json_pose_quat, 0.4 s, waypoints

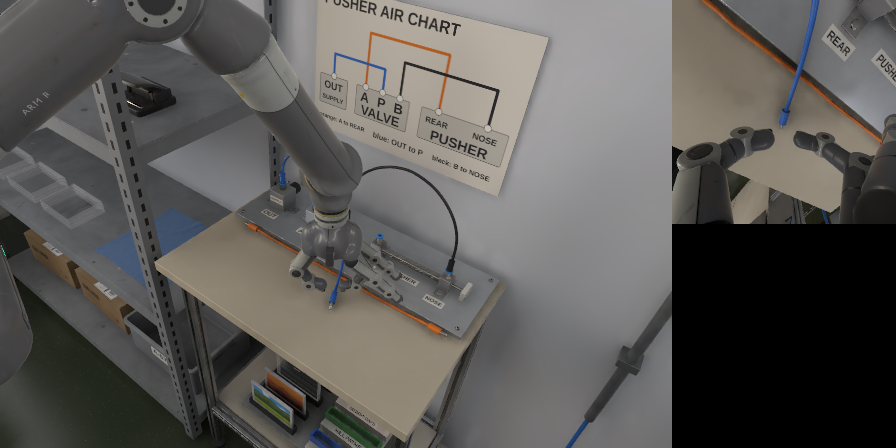R 644 -63 47, 5 -4 -100, 75 -65 6, 22, tips 0 -24 158, 30 125 156, 0 22 160, -30 124 157. Camera 207 -579 752, 50 60 -63, 79 -61 5
{"arm": {"position": [0.644, -0.063, 0.047], "rotation": [0.029, 0.909, 0.416, 0.013], "gripper": 0.022, "thumb": [0.000, -0.024, 0.158], "index": [0.030, 0.125, 0.156], "middle": [0.000, 0.022, 0.160], "ring": [-0.030, 0.124, 0.157]}}

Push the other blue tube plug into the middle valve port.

{"arm": {"position": [0.655, -0.055, 0.012], "rotation": [0.032, 0.939, 0.342, 0.012], "gripper": 0.023}}
